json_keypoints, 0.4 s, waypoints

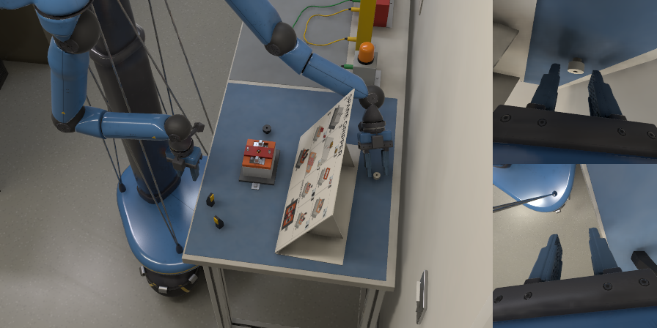R 253 -115 35, 0 0 -100, 94 34 0, 38. L 693 247 30, 52 -50 -70, 70 72 0, 40. Base. Camera 1196 -787 1682, -41 40 -82, 75 65 -6
{"right": {"points": [252.8, -114.9, 154.6, 225.5, -125.3, 34.6, 280.3, -105.1, 34.6]}, "left": {"points": [630.6, 307.1, 113.4, 713.7, 268.9, 30.0, 671.7, 225.6, 29.8]}, "base": [0.0, 0.0, 0.000]}

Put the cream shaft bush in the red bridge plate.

{"right": {"points": [252.8, -114.9, 154.6, 225.4, -125.3, 34.6, 280.3, -105.2, 34.6]}, "left": {"points": [631.0, 307.2, 109.4, 714.1, 269.0, 26.0, 672.1, 225.8, 25.8]}}
